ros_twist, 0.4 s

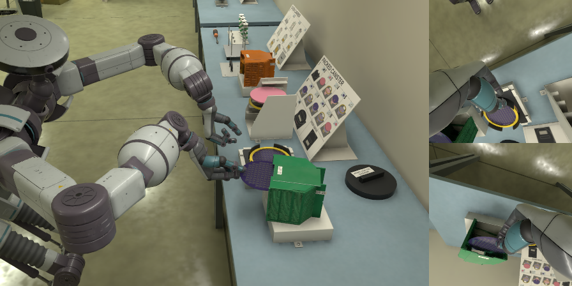R 783 -223 160, 96 -27 -6, 0 20 -98, 0, tips 22 49 152, 25 65 154, 9 54 82. L 802 57 109, 86 -1 -50, 49 21 84, 3, tips 21 -41 153, 24 -75 155, 8 -54 93. Base. Camera 625 -1220 933, 7 83 -55, 100 -8 0

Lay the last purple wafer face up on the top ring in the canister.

right_twist: {linear: {x: -0.119, y: 0.124, z: 0.006}, angular: {x: 0.00, y: 0.00, z: 0.00}}
right_gripper: {position: 0.000}
right_thumb: {thumb_x: 0.000, thumb_y: 0.000, thumb_z: 0.000}
right_index: {index_x: 0.000, index_y: 0.000, index_z: 0.000}
right_middle: {middle_x: 0.000, middle_y: 0.005, middle_z: -0.001}
left_twist: {linear: {x: 0.001, y: 0.234, z: 0.031}, angular: {x: 0.03, y: -0.43, z: -0.02}}
left_gripper: {position: 0.002}
left_thumb: {thumb_x: 0.000, thumb_y: 0.000, thumb_z: 0.000}
left_index: {index_x: 0.000, index_y: 0.000, index_z: 0.000}
left_middle: {middle_x: 0.000, middle_y: 0.000, middle_z: 0.000}
cmd_vel: {linear: {x: 0.000, y: 0.000}, angular: {z: 0.000}}
